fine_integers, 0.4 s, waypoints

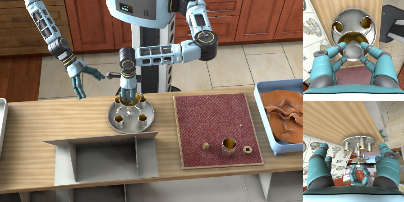R 453 -79 111, 16 69 -71, -97 22 0, 112, tips 19 -66 131, 19 66 131, -19 66 131, -19 -66 131. L 465 112 149, 0 0 -100, -96 -26 0, 30, tips 19 23 130, 19 -23 130, -19 -22 130, -19 23 130. Base. Camera 1494 602 1525, -58 -22 -78, -36 93 0
45340,-7930,11084,-15288,19144,6304,11170,1858,-6593,13112,1857,6575,13119,-1857,6576,13119,-1857,-6580,13117,46488,11235,14860,-24968,19059,18,2971,1921,2251,12996,1857,-2341,13027,-1857,-2212,12997,-1857,2289,13010,0,0,0

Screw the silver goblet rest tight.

45383,-7931,11058,-15292,19155,6299,11170,1858,-6583,13117,1857,6567,13123,-1857,6567,13123,-1857,-6567,13123,46517,11254,14710,-24733,19364,36,3165,1935,2469,13002,1857,-2559,13031,-1857,-2423,13000,-1857,2516,13013,-6,5,0
